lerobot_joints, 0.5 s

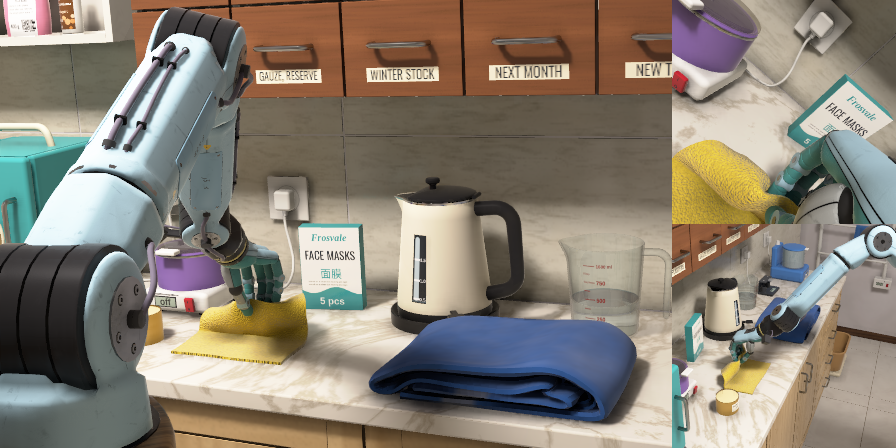R joints -56 60 19 79 71 -24 -72, 561 676 61, 13 13 -98, 63 75 19, 3, tips 16 39 122, 21 57 125, 4 57 124, -12 55 122, -28 56 109. Torso joints 666. Camera 163 -934 561, 32 92 -22, 94 -34 -6
{"j1.pos": -56.0, "j2.pos": 59.8, "j3.pos": 18.6, "j4.pos": 79.3, "j5.pos": 71.4, "j6.pos": -24.1, "j7.pos": -72.0, "grip.pos": 3, "thumb_x.pos": 15.9, "thumb_y.pos": 39.2, "thumb_z.pos": 122.4, "index_x.pos": 21.4, "index_y.pos": 57.0, "index_z.pos": 125.0, "middle_x.pos": 4.1, "middle_y.pos": 57.3, "middle_z.pos": 124.4, "ring_x.pos": -12.4, "ring_y.pos": 54.5, "ring_z.pos": 121.9, "little_x.pos": -27.5, "little_y.pos": 56.3, "little_z.pos": 109.3, "t1.pos": 666.0}

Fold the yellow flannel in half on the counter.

{"j1.pos": -55.7, "j2.pos": 59.0, "j3.pos": 19.2, "j4.pos": 84.7, "j5.pos": 55.3, "j6.pos": -27.6, "j7.pos": -55.5, "grip.pos": 0, "thumb_x.pos": 16.5, "thumb_y.pos": 47.2, "thumb_z.pos": 119.4, "index_x.pos": 20.3, "index_y.pos": 49.9, "index_z.pos": 123.0, "middle_x.pos": 4.1, "middle_y.pos": 53.3, "middle_z.pos": 123.4, "ring_x.pos": -12.4, "ring_y.pos": 52.4, "ring_z.pos": 121.9, "little_x.pos": -27.5, "little_y.pos": 54.3, "little_z.pos": 109.3, "t1.pos": 665.5}
